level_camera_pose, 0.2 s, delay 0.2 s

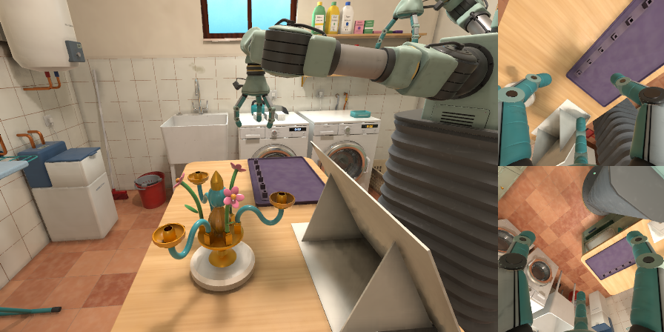R 587 -69 1035, 0 100 0, -88 0 -48, 142, tips 0 -82 147, 71 41 147, -71 41 147. L 20 174 824, -1 100 0, 22 0 98, 99, tips 0 58 147, 50 -29 146, -50 -29 146. Base. Camera 452, -1 38 93, 100 2 0
R647483509500600500412500452142t500500500i500500500m500500500 L505543456499600500522500598099t500500500i500500500m500500500 B500500500

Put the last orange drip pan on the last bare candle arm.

L507543457499600500522500598100
